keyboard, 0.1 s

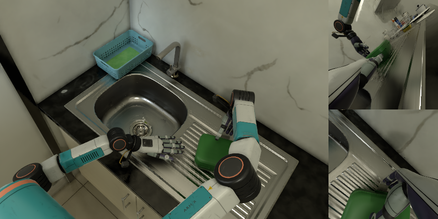R 296 935 573, -32 85 -41, 53 52 67, 85, tips 15 -2 122, 21 96 121, 4 98 123, -12 97 119, -28 96 101. L 54 1035 508, 38 92 3, -92 38 -8, 26, tips 55 -104 74, 27 -140 92, 4 -150 97, -17 -141 93, -40 -121 80. Camera 1025, 5 81 59, 100 -6 0

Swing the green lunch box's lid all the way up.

R> a1 f3 s2 k2 e2 j1 x1 L> x1
